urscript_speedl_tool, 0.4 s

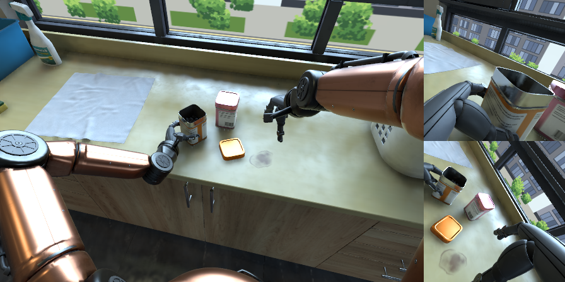R 166 444 440, -1 100 0, -14 0 99, 81, tips 12 -11 103, 19 89 104, 6 89 105, -8 34 55. L -76 586 555, 73 34 59, 63 0 -78, 67, tips 13 0 105, 20 -80 105, 6 -80 105, -8 -37 47. Camera 1483, 0 76 65, 100 0 0

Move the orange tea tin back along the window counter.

speedl(in_tool([-0.060, -0.051, -0.033, 0.00, 0.00, 0.03]), a=5) # right
rq_move(0) # right
set_thumb([0.000, 0.000, 0.000]) # right
set_index([0.000, 0.000, 0.000]) # right
set_middle([0.000, 0.000, 0.000]) # right
set_ring([0.000, 0.000, 0.000]) # right
speedl(in_tool([0.000, 0.000, 0.000, 0.00, 0.00, 0.00]), a=5) # left
rq_move(89) # left
set_thumb([0.000, 0.000, 0.000]) # left
set_index([0.000, 0.000, 0.000]) # left
set_middle([0.000, 0.000, 0.000]) # left
set_ring([0.000, 0.000, 0.000]) # left
